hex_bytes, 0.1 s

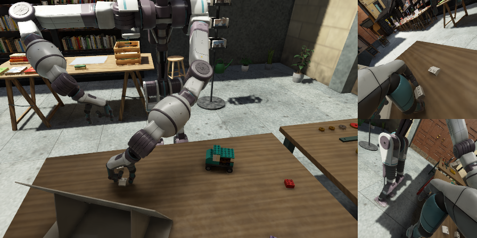R -421 579 959, 0 100 -1, 96 0 29, 59, tips 21 4 153, 21 112 154, 9 55 92. L -250 698 651, 0 100 0, 99 0 -11, 28, tips 22 -25 153, 22 -91 155, 9 -55 93. Base. Camera 723, 0 52 86, 100 1 0

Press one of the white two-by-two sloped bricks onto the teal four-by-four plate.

80080080080080080080D800800800800800800800800800800800800800800800DB68007CA80080082A800800800800800800800
